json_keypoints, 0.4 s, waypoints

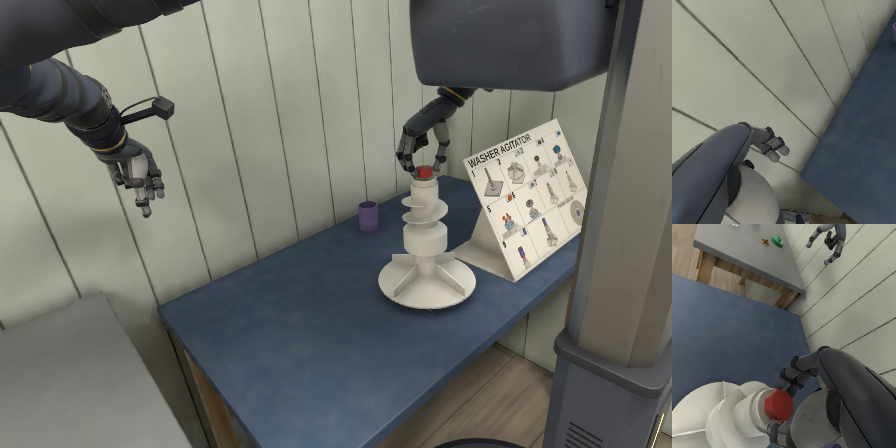R 308 -137 290, 0 0 -100, 57 82 0, 32, tips 13 24 124, 24 72 125, 5 70 125, -10 43 56, -22 42 51. L 558 330 322, 0 0 -100, -87 50 0, 68, tips 15 -5 124, 24 -88 125, 6 -88 125, -10 -40 66, -22 -39 59. Base. Camera -217 512 587, 71 -55 -44, -65 -75 -11
{"right": {"points": [307.5, -137.5, 410.0, 292.9, -159.0, 290.0, 322.7, -115.9, 290.1], "thumb": [12.8, 23.5, 123.9], "index": [23.6, 71.7, 125.2], "middle": [4.9, 70.1, 125.5], "ring": [-10.1, 43.3, 55.6], "little": [-22.0, 42.0, 50.5]}, "left": {"points": [558.7, 330.0, 441.8, 520.3, 351.9, 321.9, 596.2, 308.1, 321.6], "thumb": [15.0, -5.4, 124.3], "index": [23.7, -88.0, 125.3], "middle": [6.1, -88.1, 125.0], "ring": [-9.9, -40.0, 66.2], "little": [-21.5, -38.8, 59.5]}, "base": [0.0, 0.0, 0.000]}

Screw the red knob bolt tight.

{"right": {"points": [306.5, -137.2, 410.0, 307.2, -168.2, 290.0, 305.9, -106.2, 290.0], "thumb": [14.7, 18.7, 123.9], "index": [23.6, 74.4, 125.3], "middle": [6.8, 76.0, 124.7], "ring": [-10.1, 40.9, 63.3], "little": [-21.0, 39.5, 57.1]}, "left": {"points": [558.8, 329.8, 442.1, 520.3, 351.8, 322.2, 596.3, 307.8, 321.9], "thumb": [15.1, -5.5, 124.3], "index": [24.1, -88.2, 125.3], "middle": [5.7, -88.5, 125.4], "ring": [-10.0, -40.2, 65.4], "little": [-21.3, -38.8, 59.6]}, "base": [0.1, 0.0, 0.000]}
